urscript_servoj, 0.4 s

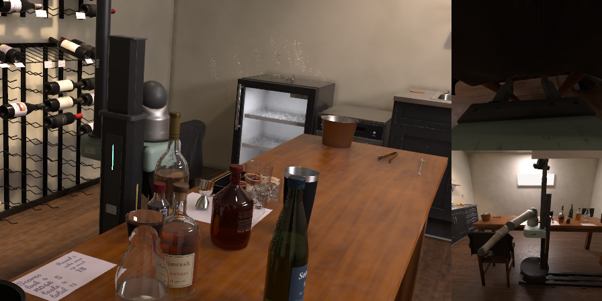R joints -58 99 -38 48 3 74 139, 526 246 560, 8 -80 -60, -99 -2 -10, 60. Torso joints 460. Base. Camera -1702 -1170 1331, 87 42 -24, 45 -89 8
servoj([-1.0158, 1.7220, -0.6715, 0.8432, 0.0506, 1.2971, 2.4279])
rq_move(117)
set_torso([0.460])
set_base([0.000, 0.000, 0.0000])

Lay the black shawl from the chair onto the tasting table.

servoj([-1.0139, 1.7203, -0.6707, 0.9146, 0.0500, 1.2218, 2.4214])
